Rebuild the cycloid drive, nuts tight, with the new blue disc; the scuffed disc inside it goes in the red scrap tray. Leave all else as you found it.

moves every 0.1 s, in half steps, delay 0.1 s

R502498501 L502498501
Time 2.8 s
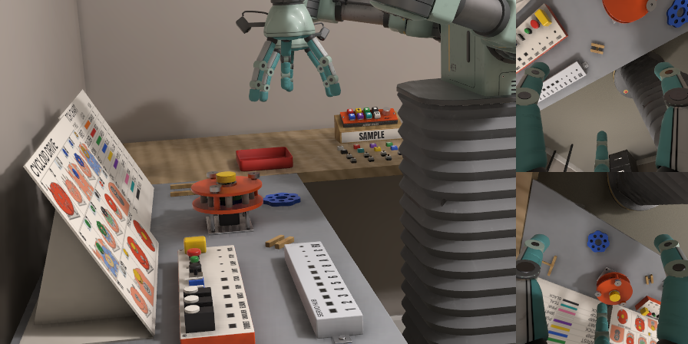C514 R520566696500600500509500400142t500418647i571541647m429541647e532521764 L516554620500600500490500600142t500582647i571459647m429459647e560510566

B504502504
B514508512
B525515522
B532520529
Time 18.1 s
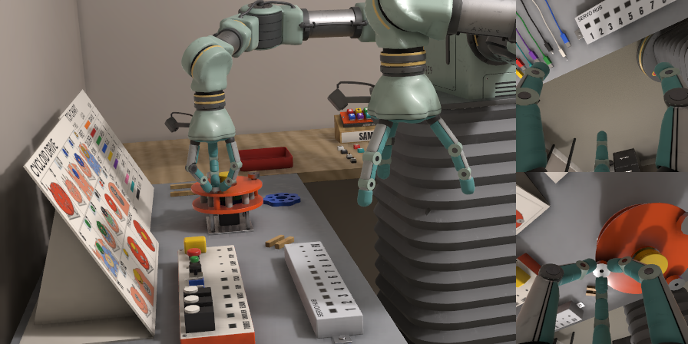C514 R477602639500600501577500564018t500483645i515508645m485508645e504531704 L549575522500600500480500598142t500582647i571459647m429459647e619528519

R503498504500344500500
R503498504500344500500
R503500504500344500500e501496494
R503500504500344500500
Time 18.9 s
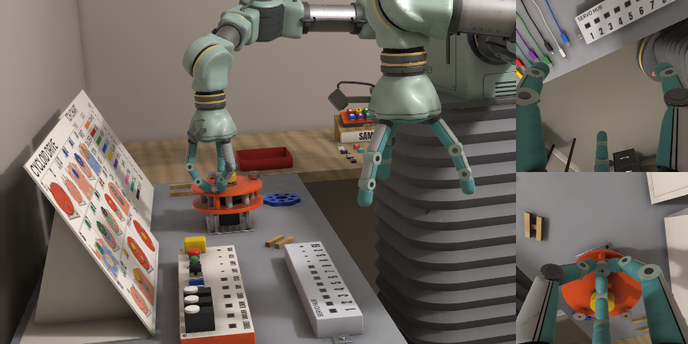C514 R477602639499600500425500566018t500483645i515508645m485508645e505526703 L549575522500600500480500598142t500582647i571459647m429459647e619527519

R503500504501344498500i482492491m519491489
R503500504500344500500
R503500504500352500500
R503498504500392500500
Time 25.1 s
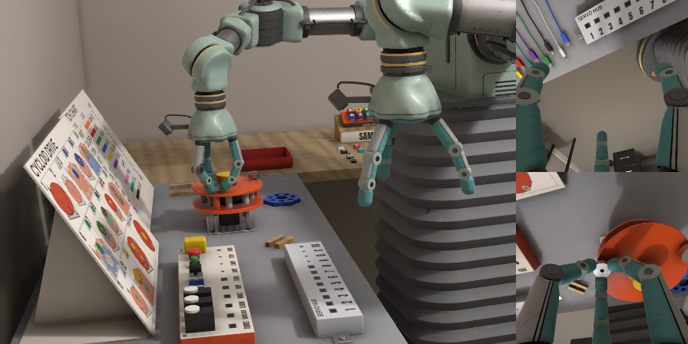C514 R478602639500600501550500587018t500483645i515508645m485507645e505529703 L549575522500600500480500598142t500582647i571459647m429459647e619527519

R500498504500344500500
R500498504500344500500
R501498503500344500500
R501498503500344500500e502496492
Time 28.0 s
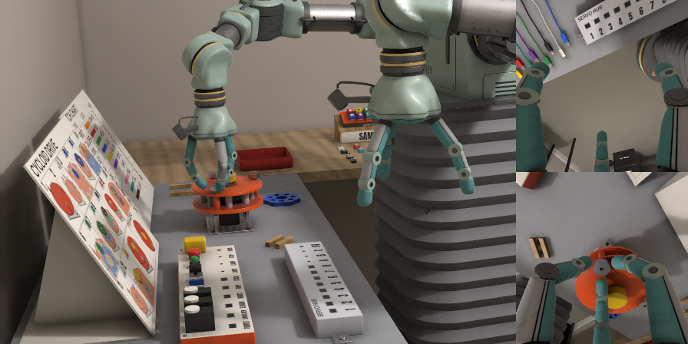C514 R478600639500600500472500596032t500476647i521512647m479512647e505526703 L549575522500600500480500598142t500582647i571459647m429459647e619527519

R502498501500660500500
R501498503500660500500
R504498502500660500500
R503498504500660500500
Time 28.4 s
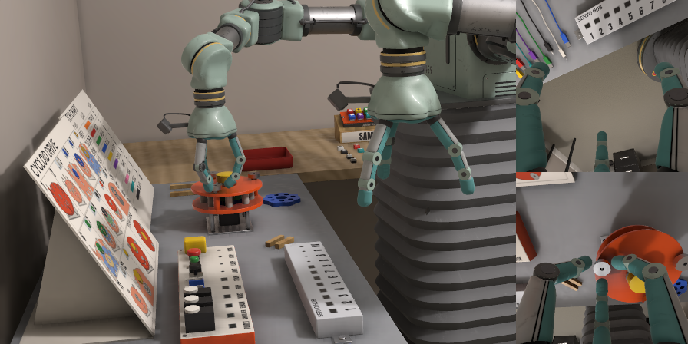C514 R478600639500600500556500583032t500476647i521512647m479512647e505528703 L549575522500600500480500598142t500582647i571459647m429459647e619527519

R503496504500660500500
R503498504500658500500e498530499
R502498501500658500500
R502498501500658500500
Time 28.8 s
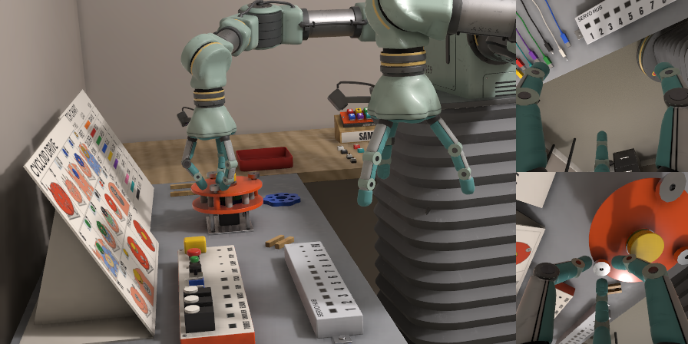C514 R478600639501600500600499510032t500476647i521512647m479512647e504531704 L549575522500600500480500598142t500582647i571459647m429459647e619527519

R501498503500660500500
R503498504500660500500
R503498504500660500500
R504498502500658500500
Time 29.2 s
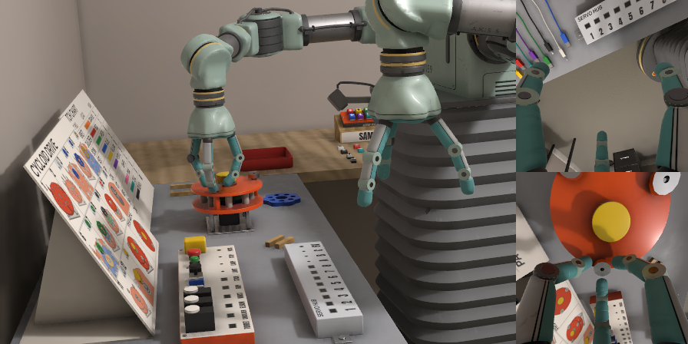C514 R478600639501600500571499429032t500476647i521512647m479512647e504535705 L549575522500600500480500598142t500582647i571459647m429459647e619527519

R502496501500650500500
R502498501500610500500
R501496503500564500500
R503498504
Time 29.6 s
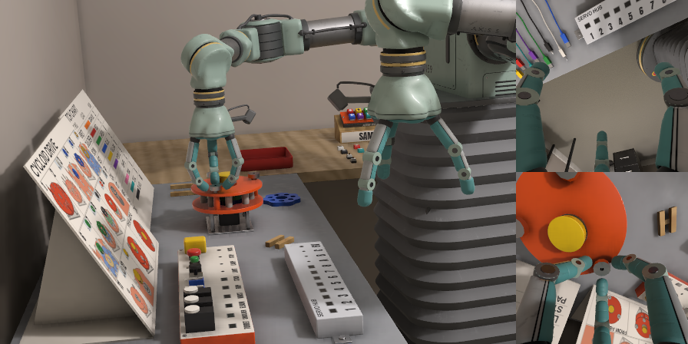C514 R478600639500600500504500400032t500476647i521512647m479512647e504539705 L549575522500600500480500598142t500582647i571459647m429459647e619527519

hold
hold
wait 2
Rt500505500i495498500m505497500
R501500503
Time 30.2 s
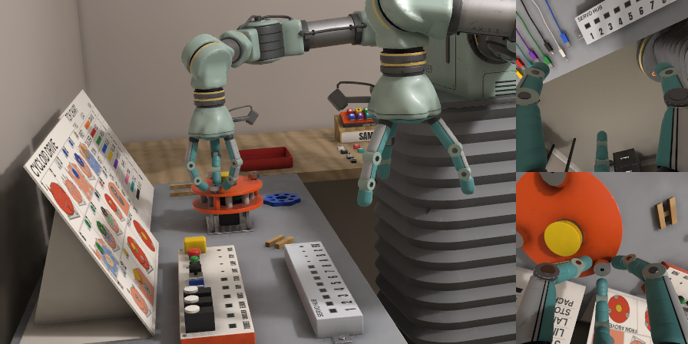C514 R478600639500600500497500400032t500476647i521512647m479512647e504539705 L549575522500600500480500598142t500582647i571459647m429459647e619527519

R501502503t500505500i495498500m505497500
R502504501500496500500t500502499i498499499m503498499
R504504502500482500500t500506497i492495496m509495496
R504504502500460500500t500512494i485491491m516491491
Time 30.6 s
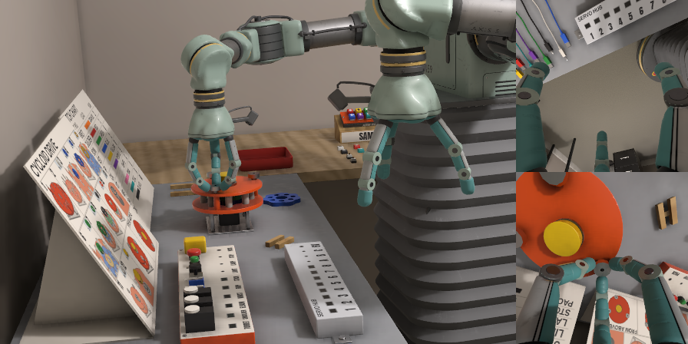C514 R477601639500600500497500400022t500481647i517510647m483510647e504539705 L549575522500600500480500598142t500582647i571459647m429459647e619527519

R503502504500424500500t500515493i481488489m520489488
R503500504500388500500
R503500504500362500500
R501500503500350500500i484488490
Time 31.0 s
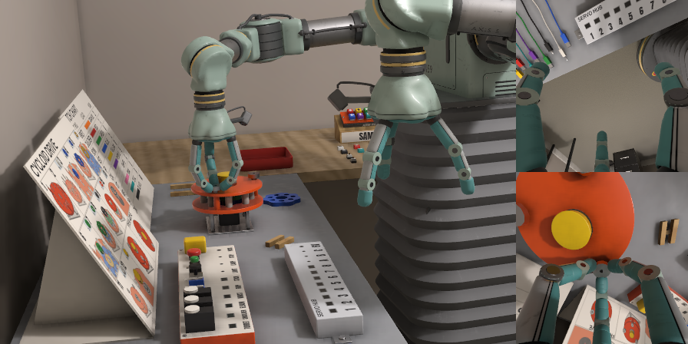C514 R478601639501600500531500405018t500483645i514509645m485508646e504538705 L549575522500600500480500598142t500582647i571459647m429459647e619527519

R501500503500348500500
R501500503500346500500
R501500503500346500500
R501500503500346500500
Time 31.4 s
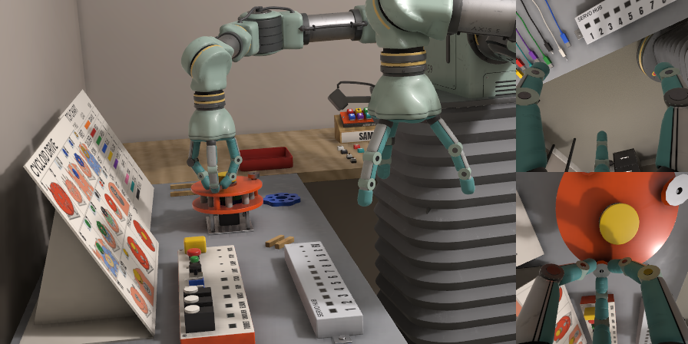C514 R478601639501600500591500459018t500483645i514509645m485508646e504534704 L549575522500600500480500598142t500582647i571459647m429459647e619527519

R501500503500346500500
R501500503498344499500
R501500503498344499500
R501500503498344499500e501496494
